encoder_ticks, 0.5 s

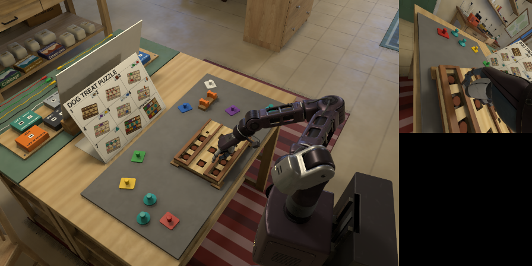R joints 76 112 -97 129 92 -37 -16, 281 -358 84, 0 0 -100, 89 46 0, 0, tips 28 65 80, 24 92 102, 5 34 54, -8 31 49, -19 32 46. Torso joints 632. Base. Camera 115 467 1120, 22 -65 -73, -95 -32 0
2916,3324,949,3511,3095,1630,1867,0,28,65,80,24,92,102,5,34,54,-8,31,49,-19,32,46,632,0,0,2048

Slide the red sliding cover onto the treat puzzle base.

2911,3331,955,3530,3047,1636,1941,0,28,65,80,24,92,102,5,34,54,-8,31,50,-18,32,47,632,0,0,2048
